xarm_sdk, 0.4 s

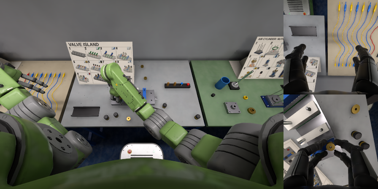R 436 142 89, 0 1 -100, -90 45 0, 17, tips 19 -17 146, 18 16 146, -18 16 146, -18 -17 146. L 402 576 252, 0 0 -100, 0 100 0, 126, tips 18 74 147, 18 -74 147, -18 -74 147, -18 74 147. Base. Head 0 62. Camera 98 3 764, 47 0 -88, 0 -100 0
right.set_servo_cartesian([436.2, 141.6, 88.6, -180.0, 0.4, -116.4])
right.set_gripper_position(114)
right.move_thumb(18.9, -16.5, 146.1)
right.move_index(18.4, 16.4, 146.5)
right.move_middle(-18.4, 16.3, 146.2)
right.move_ring(-18.4, -17.1, 146.4)
left.set_servo_cartesian([401.9, 575.8, 251.8, 180.0, -0.1, 180.0])
left.set_gripper_position(850)
left.move_thumb(18.4, 74.0, 146.6)
left.move_index(18.4, -74.1, 146.5)
left.move_middle(-18.4, -74.1, 146.5)
left.move_ring(-18.4, 74.1, 146.5)
base.move(0.0, 0.0, 0.0)
head.move(0.0, 62.0)

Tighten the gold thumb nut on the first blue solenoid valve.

right.set_servo_cartesian([436.0, 141.2, 89.2, -179.8, -0.1, -65.4])
right.set_gripper_position(115)
right.move_thumb(18.8, -16.6, 146.1)
right.move_index(18.4, 16.7, 146.5)
right.move_middle(-18.4, 16.5, 146.3)
right.move_ring(-18.4, -16.7, 146.3)
left.set_servo_cartesian([401.9, 575.9, 251.8, 180.0, -0.1, 180.0])
base.move(-0.2, -0.1, 0.0)
head.move(0.0, 61.9)
